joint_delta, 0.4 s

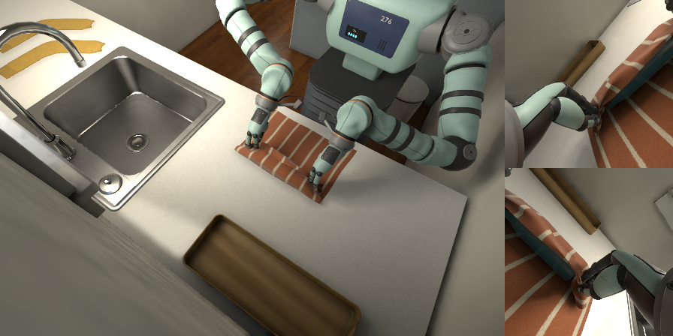R joints 97 49 -94 106 69 -75 113, 554 -79 950, 9 1 -100, 99 5 10, 3, tips 12 30 105, 19 43 106, 4 47 106. L joints 57 39 -43 111 64 -113 100, 545 120 951, 10 1 -99, -99 -5 -10, 2, tips 13 -31 104, 18 -45 106, 3 -45 106. Torso joints 243. Base. Camera 924 199 1606, -39 -31 -87, -62 78 0

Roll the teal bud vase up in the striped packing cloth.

R493493494490576509460545t500479499i499526500m500523499 L490497499493582465520547t499523500i500475499m501475499 B500500500
